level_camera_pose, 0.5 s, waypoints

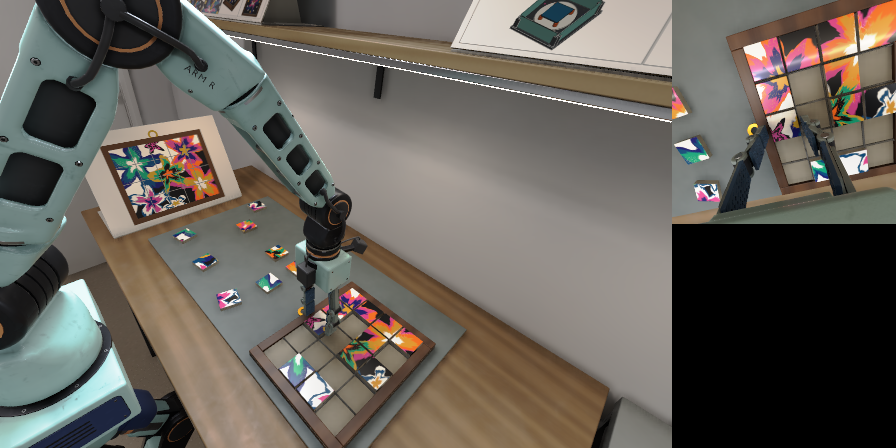R -3 548 456, 0 100 0, 70 0 -72, 58. Base. Camera 598, 3 56 83, 100 -6 0
R499637364500600500570500428058 B500500500

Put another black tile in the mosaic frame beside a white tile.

R491631380500600500570500429058
